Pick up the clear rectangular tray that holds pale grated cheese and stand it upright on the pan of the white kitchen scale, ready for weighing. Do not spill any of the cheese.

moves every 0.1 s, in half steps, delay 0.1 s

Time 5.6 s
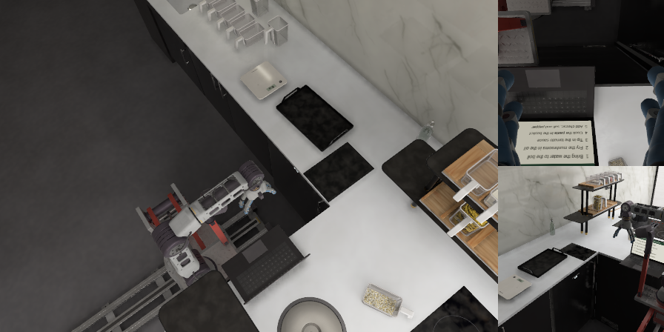C564 R465874391500600500581500559126t518426647i518574647m482574647r482426647e390822334

hold
R500496500
R499482502e498482504
R499466502e497464505
R498450504e494452508
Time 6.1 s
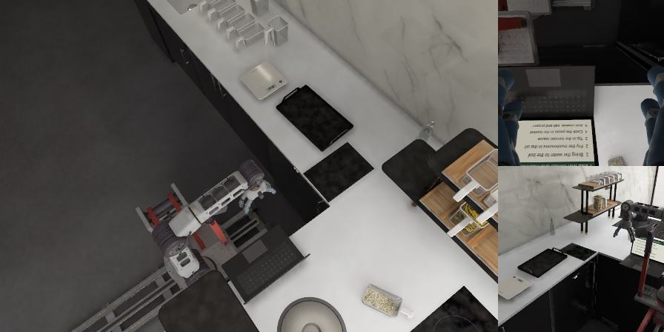C564 R465871391500600500581500559126t518426647i518574647m482574647r482426647e390821334

R500444500e495454509
R499446502e495456509
R500454500e494456508
R500456500e493456510
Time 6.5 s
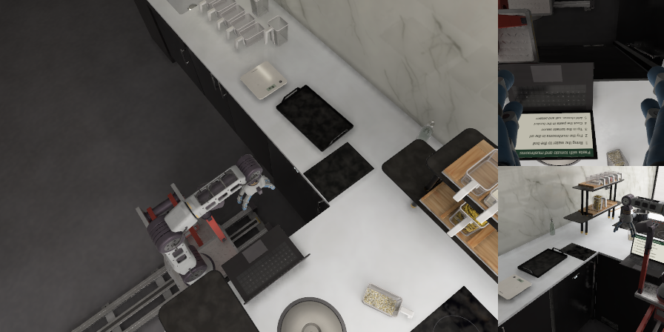C564 R465860391500600500581500559126t518426647i518574647m482574647r482426647e389810337

R501460498e493456510
R501472498e491458509
R502490496
hold
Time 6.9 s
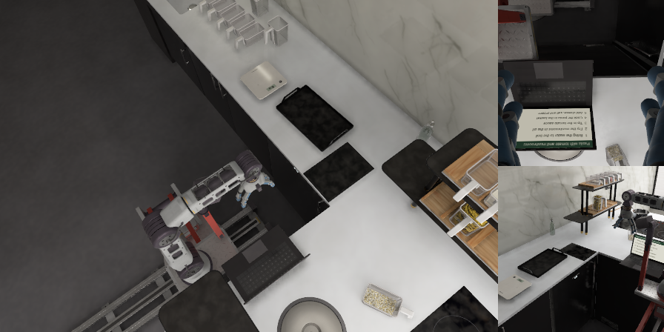C564 R465854391500600500581500559126t518426647i518574647m482574647r482426647e388803338

hold
hold
hold
R518506487500504500500
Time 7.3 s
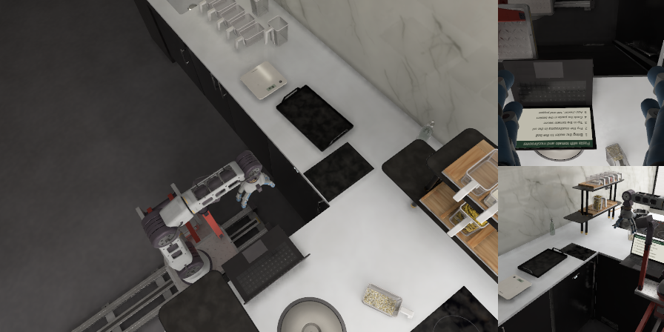C564 R465854390500600500581500559126t518426647i518574647m482574647r482426647e387802338

R539512468502508501500
R558520454505520503500
R561524448507530504500
R563524449507536504500
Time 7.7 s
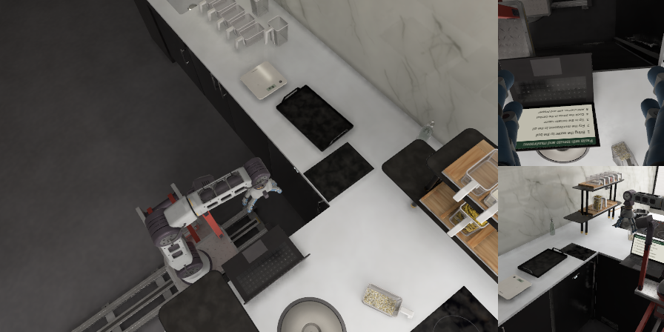C564 R473857384499600502586500551126t518426647i518574647m482574647r482426647e390803339

R559522456509538505500
R554520461510540503500
R551520463510540503500
R547520461509540500500
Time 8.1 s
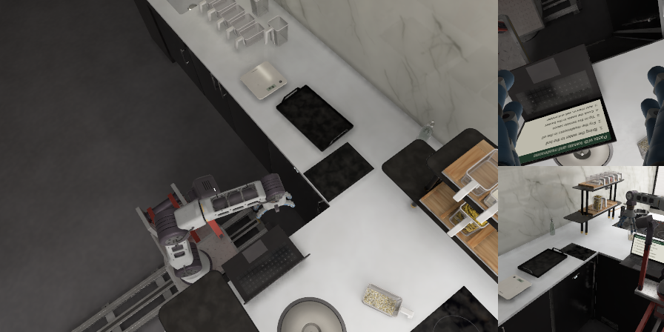C564 R486862375497599510597500522126t518426647i518574647m482574647r482426647e398804339

R549520458509540500500
R547520457509540500500
R547520457509540500500
R546522459510540498500
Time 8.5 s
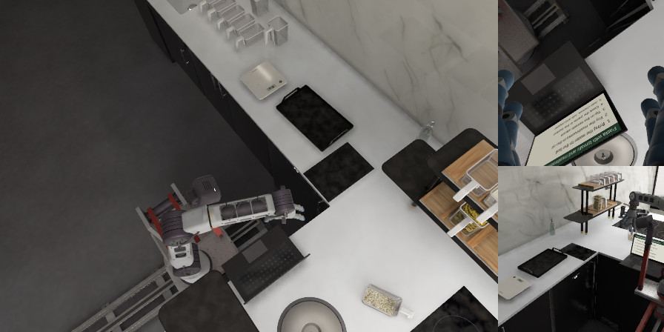C564 R495865367500599516600500498126t518426647i518574647m482574647r482426647e402804338

R547522457511540497500
R548522460511538497500
R550522461509538496500
R549524462509540496500
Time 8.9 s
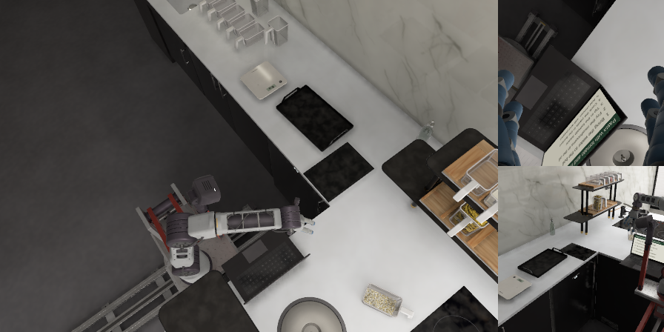C564 R505870359507597523596500471126t518426647i518574647m482574647r482426647e406805336

R547522461509540496500
R549524462509540496500
R549524462508538493500
R547526461506540492500
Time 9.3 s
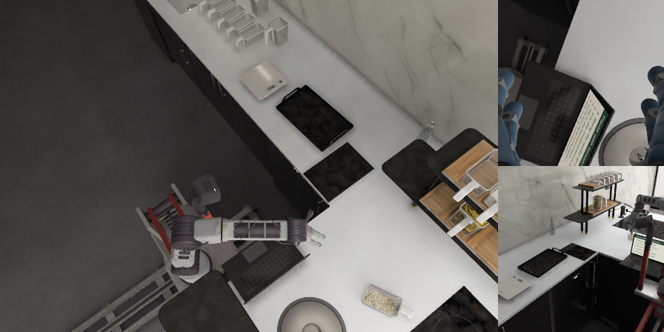C564 R515875351516595526584501446126t518426647i518574647m482574647r482426647e410806334

R546524463506540492500
R546526463506540492500
R546526463506540492500
R545526465506540492500
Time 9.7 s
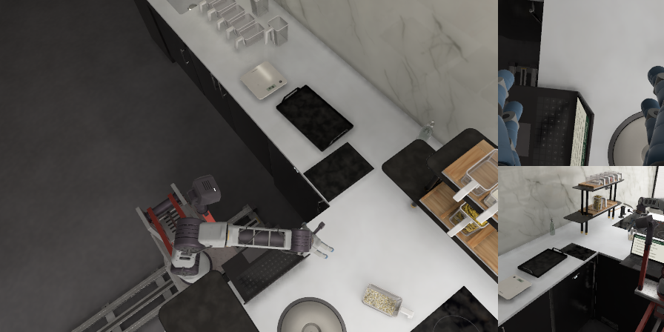C564 R525880344528593524566500425126t518426647i518574647m482574647r482426647e413807333

R547528466506538489500
R546530463506538489500
R546530463503540490500
R548528464503540490500
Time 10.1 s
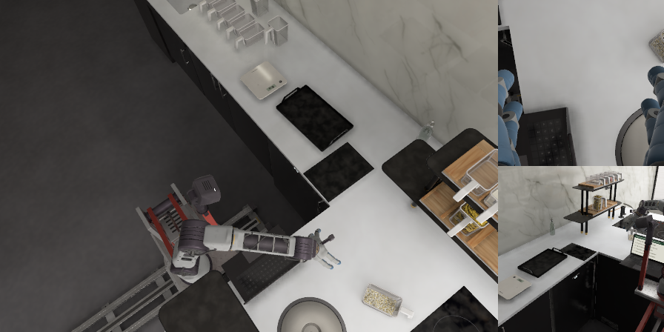C564 R536886335540590518540500408126t518426647i518574647m482574647r482426647e418809331

R547528466503540490500
R545530465501540489500
R544530467501540489500t500502500i500499500m500499500r500501500
R544532467499540488500t500505500i500495500m500495500r500505500
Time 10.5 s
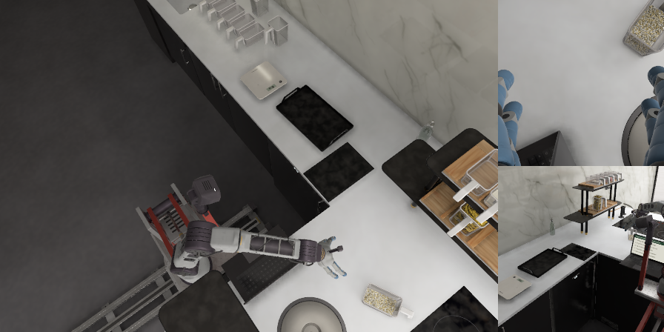C564 R544891329549587508516500401126t518426647i518574647m482574647r482426647e422811331

R544532467499540488500
R543534468499538488500t500504500i500496500m500496500r500504500
R543536468499538488500t500503500i500496500m500496500r500504500
R543538468497540489500t500503500i500496500m500496500r500504500
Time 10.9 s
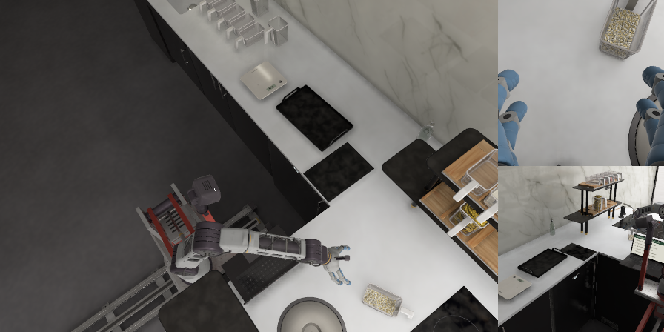C564 R553898322555583494489500401120t518432647i518568647m482568647r482432647e429814331

R544538467497540489500t500503500
R552540461497540489500t500501501i500497501m500497501r500503501
R559544456497538489500t500510502i500483502m500483502r500517502
R564550454497528492500t500501499i500500499m500500499r500500499
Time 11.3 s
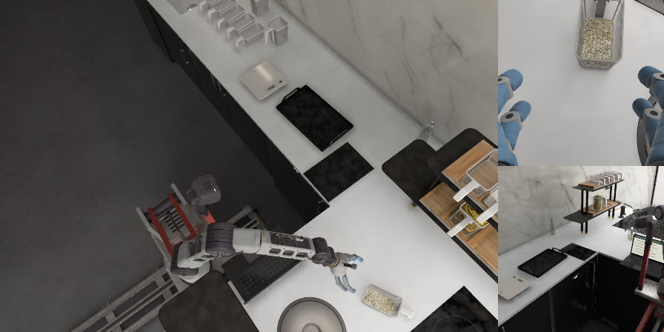C564 R563906314557579477462500407112t518435647i518563647m482563647r482437647e438819331

R560550454497518496500t500505500i500493501m500493501r500507501
R547544461t500496498i500508498m500508498r500492498
R532530474i500506499m500506499r500494499
R516514486499500497500
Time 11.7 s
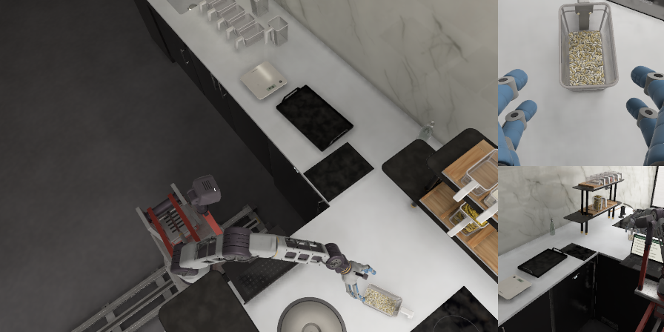C564 R575915305556577470452500412107t518438647i518561647m482561647r482439647e453830329

hold
R500500500
R500500500
hold
R505506494
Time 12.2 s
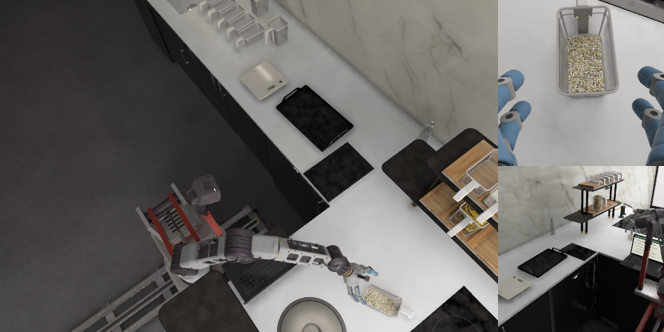C564 R575916304556577469452500412111t518437646i518564647m482564647r482436647e453831329

R516518481500498500500
R531538471500496500500
R545556465500494500500
R551564463t500507501i500497500m500497500r500503500
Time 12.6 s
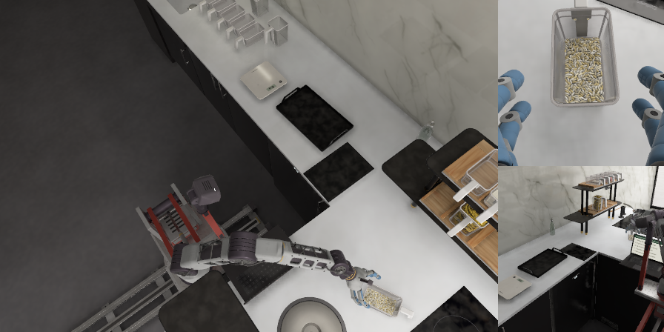C564 R580921300557577470454500411111t518437646i518564647m482564647r482436647e456834327

R550562469t500511501i500494500m500494500r500506500
R540552480t500513500i500491500m500491500r500509500
R528540485t500508500i500489500m500489500r500511500
R516524490i500489500m500489500r500511500
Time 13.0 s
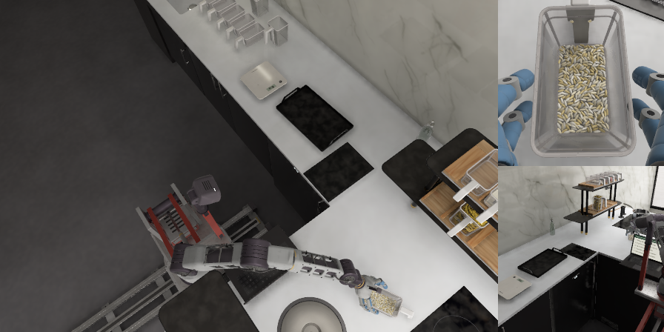C564 R589933295557577471455500411092t518449647i518557647m482557647r482443647e466846324

Rt500502500i500489500m500489500r500511500
Rt500494500i500497500m500498500r500502500
Rt500504501i500485500m500487500r500514500
Rt500515500i500472497m500473497r500528497
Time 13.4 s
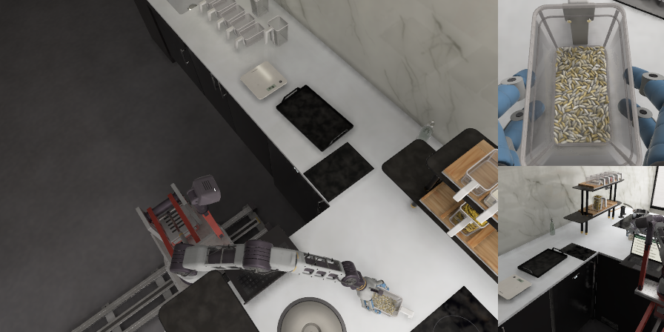C564 R590935294557577471455500411086t518447647i518549647m482548647r482451647e468849323

Rt500523498i500465494m500466494r500536494
hold
Rt500519499i500466494
hold
Rt500519499
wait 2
R491478504
R482452513
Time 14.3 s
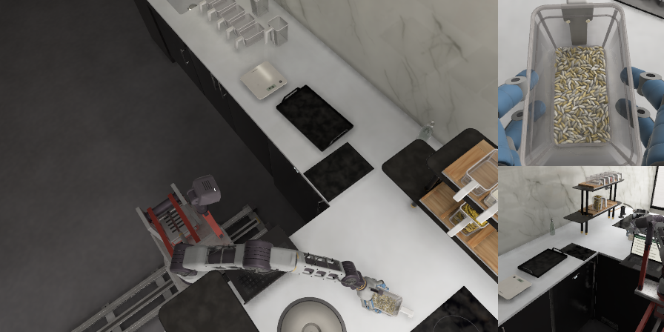C564 R590935294557577471455500411080t518451647i518547647m482545647r482453647e468848323

R480422535500506500500
R485416555500514500500
R500420579500518500500
R516436591500520500500
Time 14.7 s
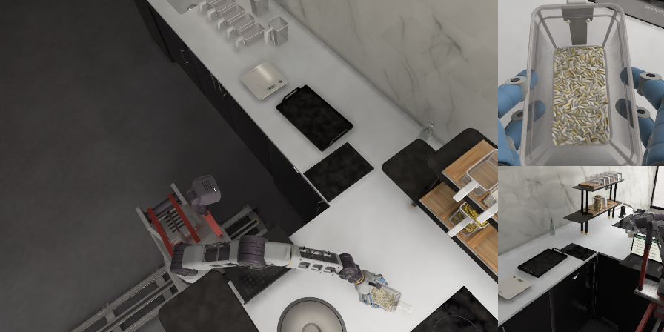C564 R587922300556577469451500413080t518451647i518547647m482545647r482453647e463841327

R529458596500518500500
R530472590500516500500
R523486568
R516490547498504499500
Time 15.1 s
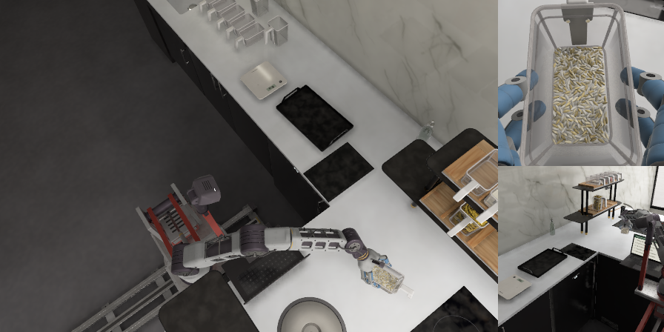C564 R591912318551577462441500420080t518451647i518547647m482545647r482453647e466845338

R509494522
R504498509
hold
hold
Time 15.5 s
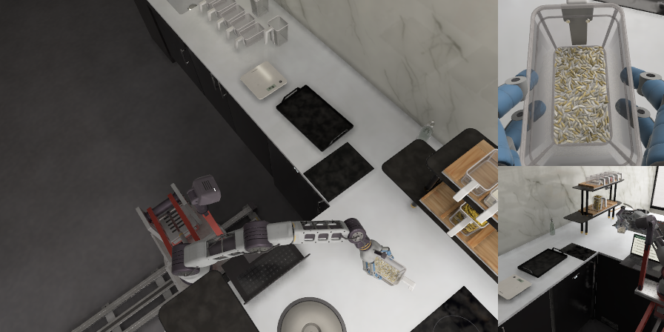C564 R593911324551577461439500421080t518451647i518547647m482545647r482453647e468848341

hold
hold
hold
B500496500
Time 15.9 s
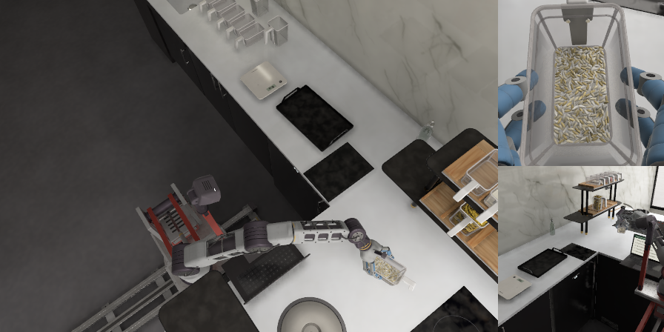C564 R593911324551577461439500421080t518451647i518547647m482545647r482453647e468848341

B500483500
B500469500
B500460501
B500465501
